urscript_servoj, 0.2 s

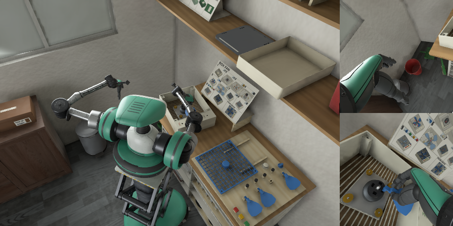R joints 79 -2 -82 47 37 -86 93, 638 -8 905, 0 1 -100, 75 -66 -1, 11, tips 16 35 124, 24 59 126, 7 64 125, -10 43 56, -22 42 51. L joints 65 113 -49 136 77 -69 58, 365 405 1096, 0 0 -100, -91 -42 0, 96, tips 15 12 123, 21 -106 124, 4 -106 125, -13 -107 122, -28 -104 102. Torso joints 289. Base. Camera -603 -473 2271, 60 30 -74, 44 -90 -1
servoj([1.3796, -0.0397, -1.4391, 0.8210, 0.6389, -1.5008, 1.6262]) # right
rq_move(225) # right
set_thumb([0.016, 0.035, 0.124]) # right
set_index([0.024, 0.059, 0.126]) # right
set_middle([0.007, 0.064, 0.125]) # right
set_ring([-0.010, 0.043, 0.056]) # right
set_little([-0.022, 0.042, 0.051]) # right
servoj([1.1336, 1.9801, -0.8478, 2.3765, 1.3458, -1.2102, 1.0051]) # left
rq_move(0) # left
set_thumb([0.015, 0.012, 0.123]) # left
set_index([0.021, -0.106, 0.124]) # left
set_middle([0.004, -0.106, 0.125]) # left
set_ring([-0.013, -0.107, 0.122]) # left
set_little([-0.028, -0.104, 0.102]) # left
set_torso([0.289])
set_base([0.000, 0.000, 0.0000])

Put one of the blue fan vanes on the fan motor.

servoj([1.3768, -0.0490, -1.4496, 0.8150, 0.6275, -1.5049, 1.6318]) # right
rq_move(255) # right
set_thumb([0.017, 0.050, 0.119]) # right
set_index([0.022, 0.049, 0.122]) # right
set_middle([0.006, 0.056, 0.122]) # right
set_ring([-0.011, 0.043, 0.056]) # right
set_little([-0.021, 0.041, 0.052]) # right
set_base([0.000, 0.000, -0.0003])
